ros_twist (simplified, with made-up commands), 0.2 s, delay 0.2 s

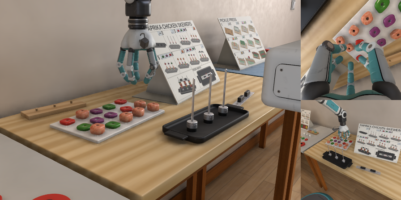R 660 -102 115, 0 0 -100, 100 -5 0, 47, tips 0 -32 146, 30 -9 147, 18 25 147, -19 25 147, -30 -10 147. Base. Camera 17 628 334, 61 -74 -29, -77 -63 0

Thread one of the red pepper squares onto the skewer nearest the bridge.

twist: {linear: {x: 0.159, y: -0.030, z: -0.079}, angular: {x: -0.03, y: 0.02, z: 0.11}}
gripper: {position: 0.046}
thumb: {thumb_x: 0.000, thumb_y: 0.000, thumb_z: 0.000}
index: {index_x: 0.000, index_y: 0.000, index_z: 0.000}
middle: {middle_x: 0.000, middle_y: 0.000, middle_z: 0.000}
ring: {ring_x: 0.000, ring_y: 0.000, ring_z: 0.000}
little: {little_x: 0.000, little_y: 0.000, little_z: 0.000}
cmd_vel: {linear: {x: 0.000, y: 0.000}, angular: {z: 0.00}}
